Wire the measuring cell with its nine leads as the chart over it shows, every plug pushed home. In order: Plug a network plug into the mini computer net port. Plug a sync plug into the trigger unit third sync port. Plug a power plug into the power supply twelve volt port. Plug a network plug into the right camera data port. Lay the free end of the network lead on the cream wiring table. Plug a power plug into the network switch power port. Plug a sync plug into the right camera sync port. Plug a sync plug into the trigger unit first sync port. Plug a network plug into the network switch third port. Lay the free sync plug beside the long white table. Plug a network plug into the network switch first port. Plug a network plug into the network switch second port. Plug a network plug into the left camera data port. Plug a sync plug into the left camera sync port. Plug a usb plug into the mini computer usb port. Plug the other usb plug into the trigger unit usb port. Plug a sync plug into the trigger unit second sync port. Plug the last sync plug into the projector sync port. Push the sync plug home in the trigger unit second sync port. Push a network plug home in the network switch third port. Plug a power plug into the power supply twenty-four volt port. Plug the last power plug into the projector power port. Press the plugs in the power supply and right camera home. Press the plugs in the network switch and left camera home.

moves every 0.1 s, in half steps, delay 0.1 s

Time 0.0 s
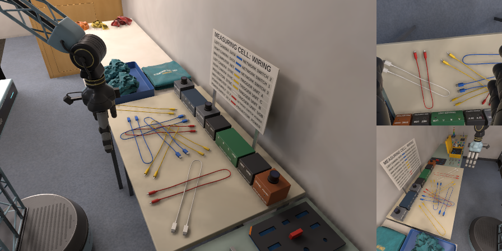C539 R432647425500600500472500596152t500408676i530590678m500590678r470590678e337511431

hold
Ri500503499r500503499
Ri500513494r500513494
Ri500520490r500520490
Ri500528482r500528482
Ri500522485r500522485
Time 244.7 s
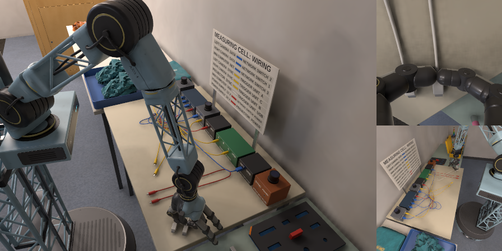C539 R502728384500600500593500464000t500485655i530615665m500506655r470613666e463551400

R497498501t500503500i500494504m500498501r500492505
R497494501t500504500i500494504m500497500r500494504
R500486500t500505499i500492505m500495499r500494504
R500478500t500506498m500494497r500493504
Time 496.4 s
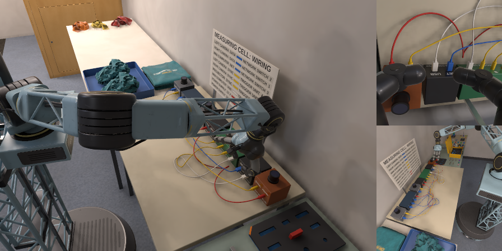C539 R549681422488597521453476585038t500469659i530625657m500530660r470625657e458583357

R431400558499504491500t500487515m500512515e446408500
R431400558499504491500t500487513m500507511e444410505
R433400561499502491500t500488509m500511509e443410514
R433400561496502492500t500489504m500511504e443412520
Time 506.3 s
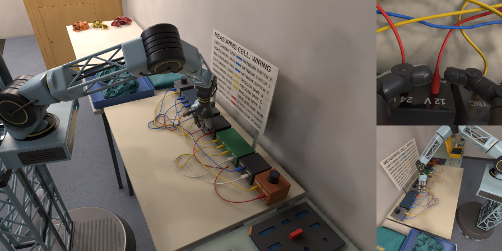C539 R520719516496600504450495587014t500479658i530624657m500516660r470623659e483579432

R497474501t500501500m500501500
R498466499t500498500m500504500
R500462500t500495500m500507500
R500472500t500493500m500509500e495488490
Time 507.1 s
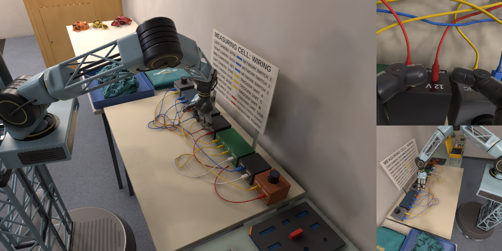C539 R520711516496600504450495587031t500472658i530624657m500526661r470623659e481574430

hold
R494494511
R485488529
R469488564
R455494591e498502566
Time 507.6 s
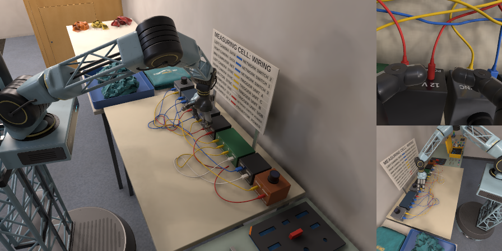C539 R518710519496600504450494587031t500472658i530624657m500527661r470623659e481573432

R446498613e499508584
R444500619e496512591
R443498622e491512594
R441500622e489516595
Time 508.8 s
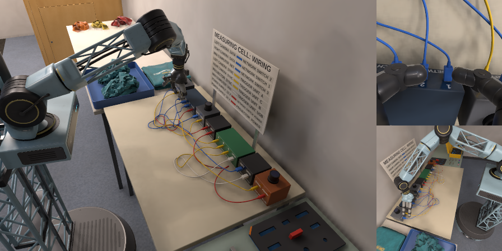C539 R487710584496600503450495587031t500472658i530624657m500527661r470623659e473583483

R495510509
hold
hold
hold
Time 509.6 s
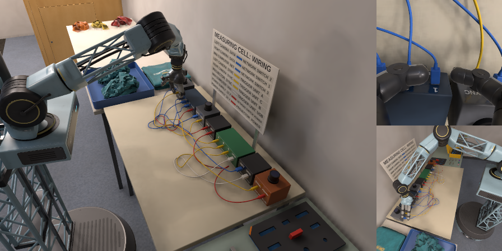C539 R485713588496600504450495587025t500476658i530624657m500524661r470622659e472585486

R504524501t500502500m500495500
R502524501t500502500
R500522500t500498499m500498499
R500518500t500502498i500497502m500495497r500501499
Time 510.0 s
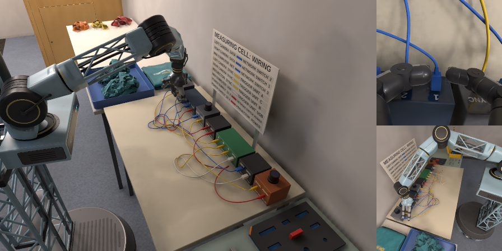C539 R486718588496600504450495587016t500479658i530624657m500518661r470622659e473589488

R500512500t500501500i500501500m500500499r500503497
Rt500502499i500499501m500497499r500502498
R500504500t500504499i500496504m500495498r500499501
Rt500501500i500501499m500501501r500506495
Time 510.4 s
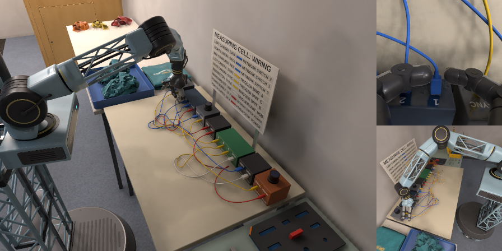C539 R486719588496600504450495587013t500479657i530624658m500516659r470621660e473590488

Rt500503501m500499502r500504497
Rt500504501i500503497m500499502
R500502500500500500500
Rt500501500i500500501m500498499r500499500
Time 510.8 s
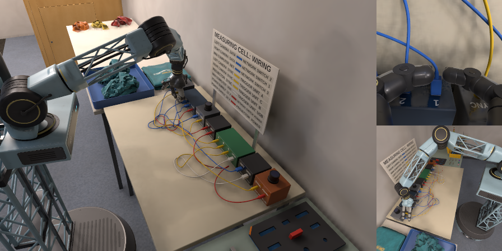C539 R486720588496600504450495587008t500482658i530624657m500514660r470624657e473590489

Rt500503498i500496504m500494497r500495504
Rt500506497i500493506m500491495r500493506
Ri500493506m500490495r500492506
R503502503t500506498i500492506m500494497r500492506
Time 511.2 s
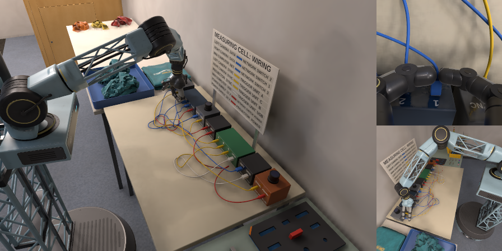C539 R486720588496600504450495587000t500485657i530620661m500508657r470622659e473590489

R505502504t500500501i500506495m500506504r500503498
R505502506t500499502m500507504r500506495
R506502506r500506495
R508502507r500502498
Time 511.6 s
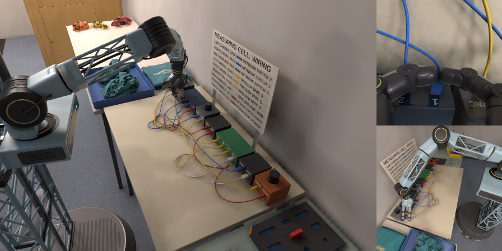C539 R486720589496600504451495587002t500486657i530623658m500511659r470624657e473590489

hold
R513504506t500500501
hold
hold
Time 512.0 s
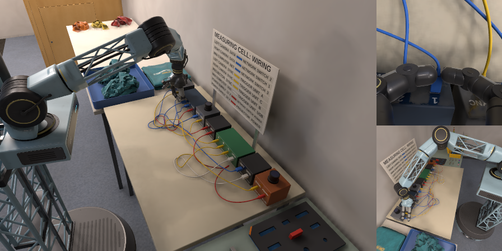C539 R486719589496600504451495587004t500485658i530625657m500512660r470623658e472590489

hold
R505504504
R500504500
R497504497506498502500
R495504496508500500500t500502501m500499500r500502498
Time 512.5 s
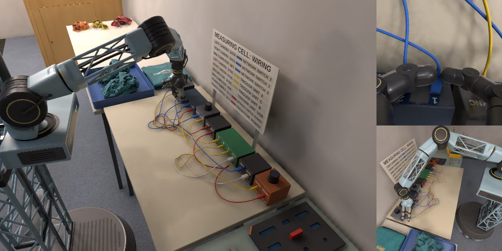C539 R486719589497600504451495587004t500485658i530625657m500512660r470623658e472590489

R495502496508500500500t500505500m500495500
Rt500505500
R500500500t500500499m500495500r500502498
Rt500501499i500499501m500500499r500501499
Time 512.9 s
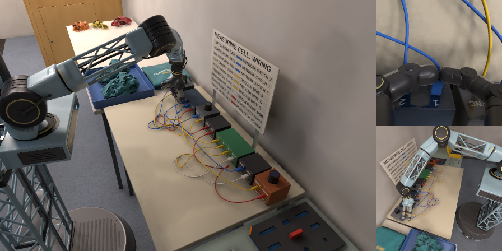C539 R486720588497600508451491587000t500487659i530625657m500510661r470622659e473589487

Ri500498502r500500499
Rt500501499i500497503r500499500
hold
Ri500498502r500502498
hold
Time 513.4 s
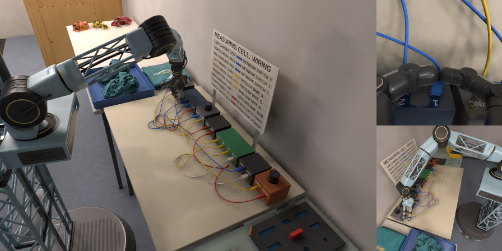C539 R485720589496600508451491587000t500487658i530622660m500510659r470617664e473589487

Ri500499501
Rr500504497
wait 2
R500502500499500496500t500501499i500499500m500499500
R498502499501502490500
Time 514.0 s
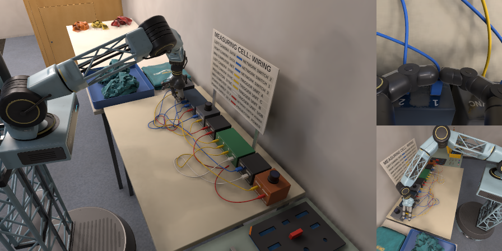C539 R485720589496600508451491587000t500487658i530621661m500510659r470620662e473589486

R497502501502502486500i500499500r500499500e486476512
R499500502502502486500i500497503
R502500501501502490500
R506500502t500502499r500496503
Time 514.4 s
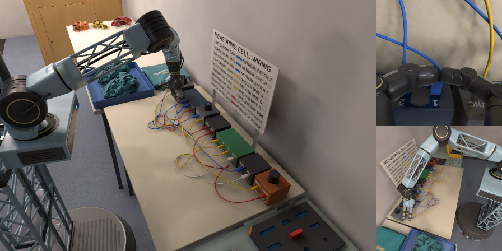C539 R485720589505599509451494587000t500487658i530619661m500510660r470620661e471584489

R506500502i500501499
R507500504
R507500504
R507502504
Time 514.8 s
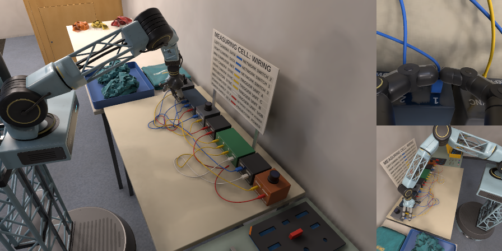C539 R486720589507599509452495588000t500487658i530617664m500510660r470618662e470583489

hold
R507502504
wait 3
R508502502
R508502500
R510502501
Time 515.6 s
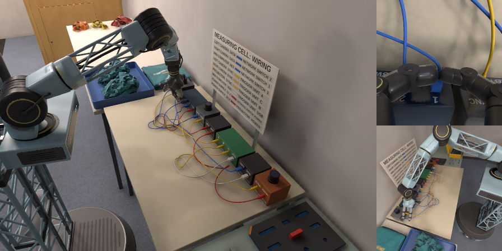C539 R486720589507599509452495588000t500487658i530616665m500510660r470618663e470583490

R512502502
R512502502
R513502504
hold
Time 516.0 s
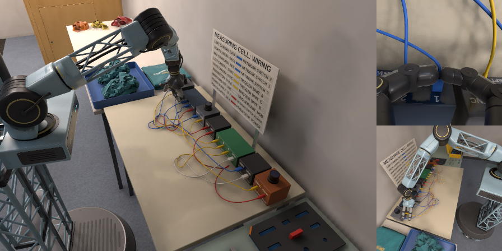C539 R487720589507599509452495588000t500487658i530616665m500511660r470617663e470583489

hold
R506502502t500501500i500503498
R501502498i500501499m500499500r500499500
R499502497t500499500i500499500m500501500r500501500
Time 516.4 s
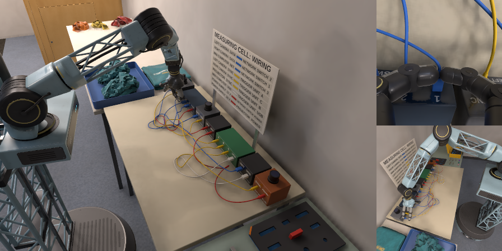C539 R487719589507599509452495588000t500487658i530617664m500511660r470617663e470583489

R497502497i500499501r500501500
R496498499t500498500i500498502m500501500
R496494499t500498500i500497502m500502500
R492486498t500496500i500499500m500504500r500498501
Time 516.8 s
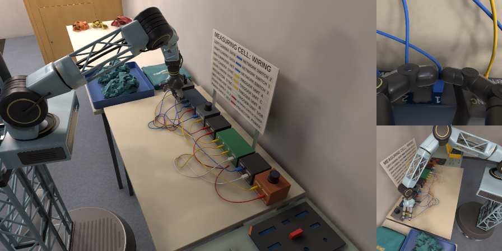C539 R486719588507599509452495588002t500486658i530616665m500512661r470619662e470583489

R487476494499500502500t500496500i500505496m500504500r500502498
R476460490494502505500i500509493r500505496
R467444485492506506500t500499500i500508493m500501499r500506495e492466487
R457438484491508508500t500496500i500505495m500503499r500505496
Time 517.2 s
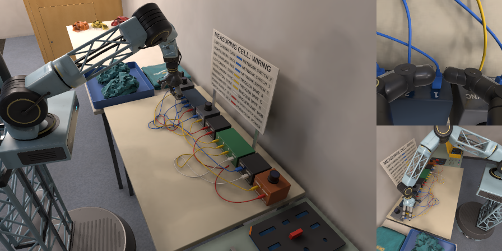C539 R483713587505600507453496588010t500483658i530620661m500516661r470621660e469579488

R457436482491506508500t500493500m500507499
R462444486492504506500t500490501i500503498m500510500
R469454490492504504500t500488501m500511501
R477470493t500487502m500512501
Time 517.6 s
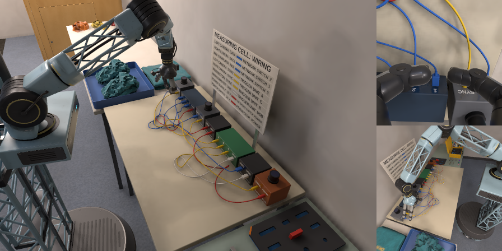C539 R475701584502600502456499590023t500476658i530625657m500523660r470625657e466570485

R485480495497502503500t500487503m500512503
R493492496t500487508m500512508
Rt500488511m500512512
R501500498t500488515m500507513
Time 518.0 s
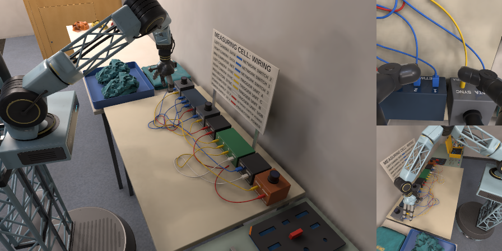C539 R472698583501600500457500590052t500461663i530625657m500537665r470624657e464567485

Rt500488511m500509510
Rt500488507m500511506
Rt500489502m500513503
Rt500489500m500513501
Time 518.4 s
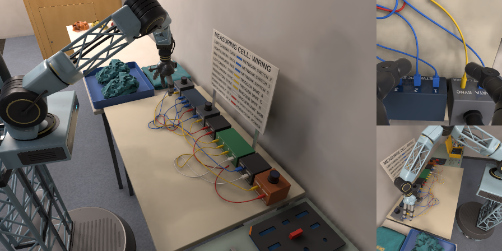C539 R472698583500600500457500590080t500446676i530625657m500550678r470624657e464567485

Rt500489499m500512500
Rt500489500m500512500
Rt500488500m500512500
Rt500486500m500512500
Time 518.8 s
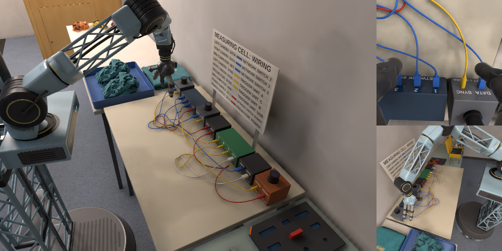C539 R472698583500600500457500590107t500434676i530625657m500565678r470624657e464567485

Rt500487500m500512500
Rt500489500m500512500
Rt500490500m500511500
Rt500487499m500511499
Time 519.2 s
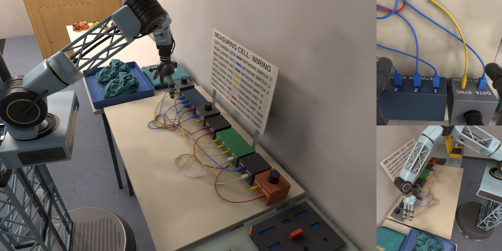C539 R472698583500600500457500590137t500420676i530625657m500580679r470624657e464567485

Rt500489500m500509500
hold
Rt500497500
hold
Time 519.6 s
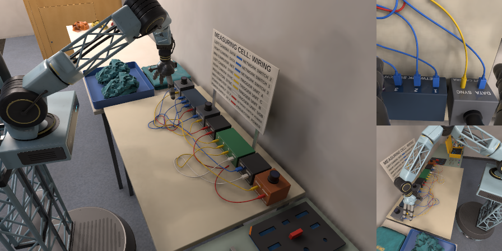C539 R472698583500600500457500590152t500407676i530625657m500591678r470624657e464567485

R495492490
R488482479
R476466457e496460461
R465452437499500502500
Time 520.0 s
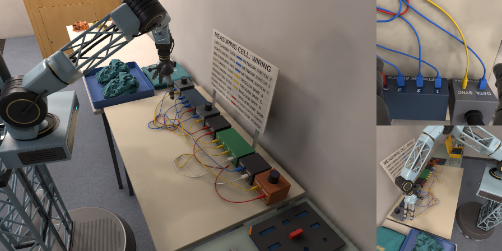C539 R470696580500600500457500590152t500408676i530625657m500591678r470624657e464565483

R460440420499500504500
R457434415498500506500
R456432415496500505500
R456432413496500507500
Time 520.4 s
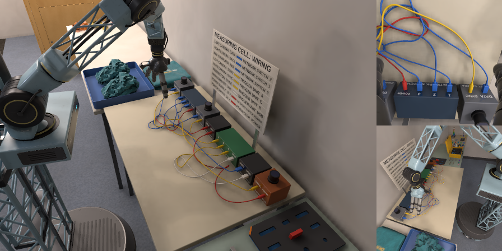C539 R462684564499600500457499590152t500408676i530625657m500591678r470624657e461551470

R455434410496500507500e471436420
R455436408e468440416
R455436410496500505500e461440418
R454434412496500507500
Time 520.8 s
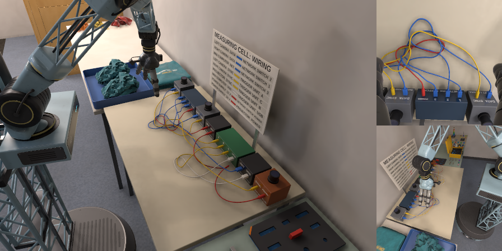C539 R453671546496600499457499590152t500408676i530625657m500591678r470624657e454537454

R454436414
R457438415496502505500
R462446427
R470454442497500503500
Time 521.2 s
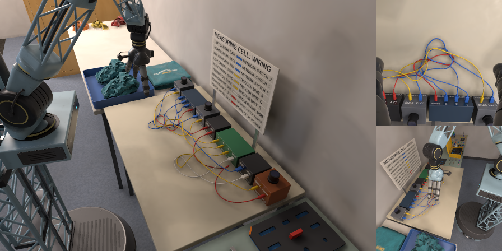C539 R444658529494600498458499591152t500408676i530625657m500591678r470624657e442524438

R479468460
R488478473
R493490487
R497496495
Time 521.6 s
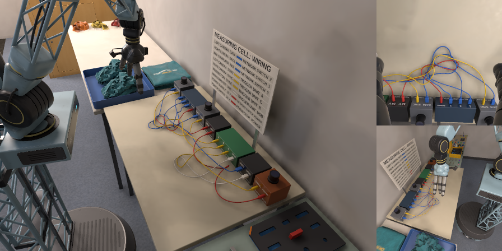C539 R440652521493600497458500591152t500408676i530625657m500591678r470624657e432517429

R500500500499500502500
hold
hold
hold
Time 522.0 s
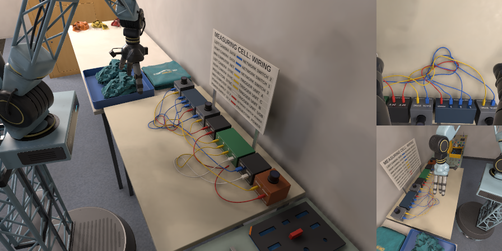C539 R440652521492600497458500591152t500408676i530625657m500591678r470624657e432517429

hold
hold
hold
hold
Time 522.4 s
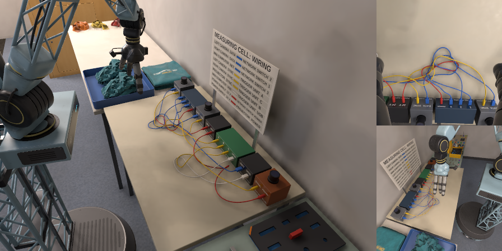C539 R440652521492600497458500591152t500408676i530625657m500591678r470624657e432517429

hold
hold
hold
hold
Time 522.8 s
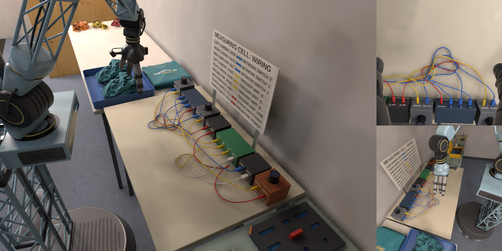C539 R440652521492600497458500591152t500408676i530625657m500591678r470624657e432517429

done
